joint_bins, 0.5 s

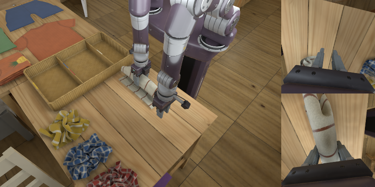R joints -37 46 22 120 0 -9 -53, 276 -29 69, 0 0 -100, -100 1 0, 56. L joints 3 44 10 124 -3 2 -90, 368 205 115, 0 0 -100, 100 0 0, 28. Torso joints 807. Base. Camera 743 462 831, -42 -44 -79, -72 69 -1

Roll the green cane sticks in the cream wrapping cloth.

144 105 109 128 127 169 113 136 128 128 128 128 128 128 128 77 128 128 128 128
